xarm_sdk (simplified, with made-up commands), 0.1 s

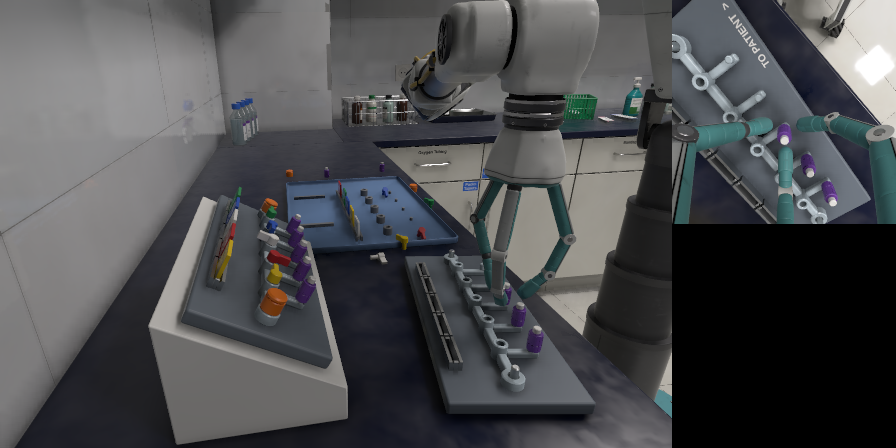R 515 -9 48, 0 0 -100, 21 98 0, 28, tips 0 -20 200, 18 11 199, -17 12 199. Base. Camera 946 233 326, -53 -75 -38, -81 58 -2
arm.set_servo_cartesian([514.7, -8.5, 48.0, 179.9, 0.0, 167.7])
arm.set_gripper_position(137)
arm.move_thumb(0.0, -20.0, 199.6)
arm.move_index(18.2, 10.7, 198.9)
arm.move_middle(-16.7, 11.5, 199.3)
base.move(0.0, 0.0, 0.0)

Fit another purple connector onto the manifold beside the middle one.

arm.set_servo_cartesian([513.0, -15.4, 57.9, 180.2, 0.3, 168.7])
arm.set_gripper_position(141)
arm.move_thumb(0.0, -20.3, 199.6)
arm.move_index(18.0, 10.8, 199.1)
arm.move_middle(-18.1, 11.0, 199.2)
base.move(0.0, 0.2, 0.0)
